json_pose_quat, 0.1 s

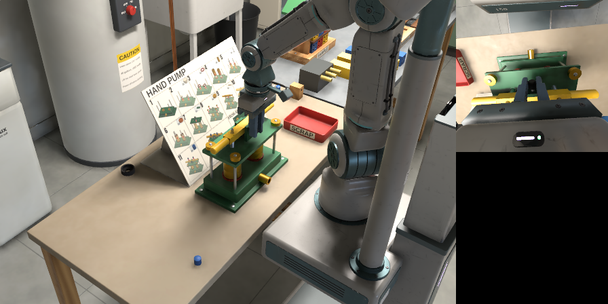R 339 17 184, 0 0 -100, -5 100 0, 16. Base. Camera -292 920 965, 49 -62 -61, -78 -63 0
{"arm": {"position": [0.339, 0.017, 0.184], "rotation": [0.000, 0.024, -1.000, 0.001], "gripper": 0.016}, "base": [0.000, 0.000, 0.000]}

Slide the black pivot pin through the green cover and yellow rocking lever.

{"arm": {"position": [0.343, 0.018, 0.183], "rotation": [0.002, 0.024, -1.000, 0.001], "gripper": 0.000}}
